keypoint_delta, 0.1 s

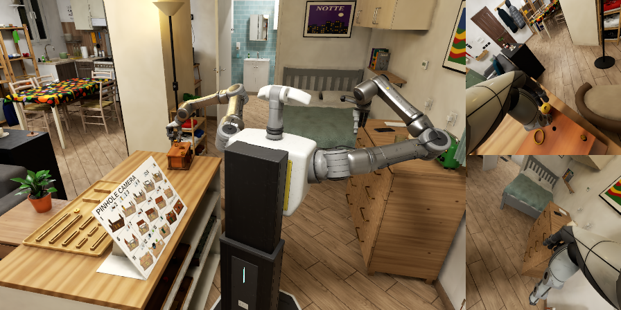R 610 481 1350, 0 100 0, 49 0 87, 104, tips 9 -10 133, 25 112 135, 7 113 135, -11 113 131. L -358 688 1699, 1 100 1, 85 -1 -52, 27, tips 15 -29 134, 25 -73 136, 6 -72 135, -11 -44 70. Base. Camera 808, 0 42 91, 100 0 0

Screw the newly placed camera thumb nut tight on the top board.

R500500500500500501500500501 L501501502500500515496500482t500500500i500501500m500500500r500500501 B500500500
